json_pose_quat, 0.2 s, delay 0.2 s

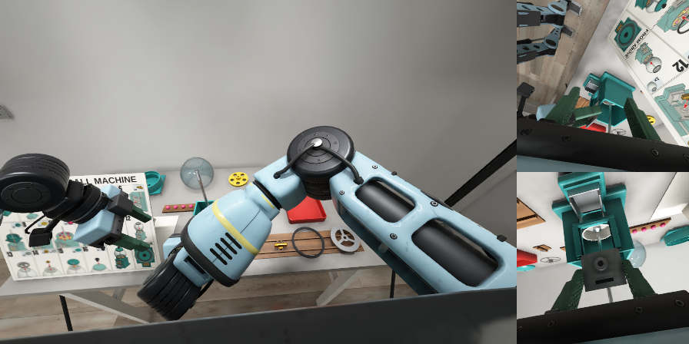R 376 121 141, 82 -1 -57, 1 100 0, 59. L 346 250 194, 10 -32 -94, 95 31 0, 69. Base. Camera 113 -7 577, 74 -6 -67, -8 -100 0
{"right": {"position": [0.376, 0.121, 0.141], "rotation": [0.463, 0.004, 0.886, -0.003], "gripper": 0.059}, "left": {"position": [0.346, 0.250, 0.194], "rotation": [0.139, 0.580, 0.796, -0.102], "gripper": 0.069}, "base": [0.000, 0.000, 0.000]}

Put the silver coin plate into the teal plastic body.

{"right": {"position": [0.376, 0.121, 0.137], "gripper": 0.045}}
